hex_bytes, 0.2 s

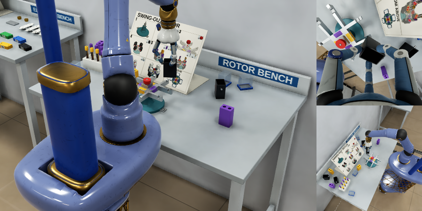R 38 751 1555, 0 100 0, 100 0 -8, 41, tips 0 -28 146, 25 13 146, -26 14 146. Base. Camera 943, 0 53 85, 100 1 0

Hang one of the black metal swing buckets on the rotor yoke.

8CE6747FC80F801B5AD3E8008008007FF80C80080D80F7FB800800800
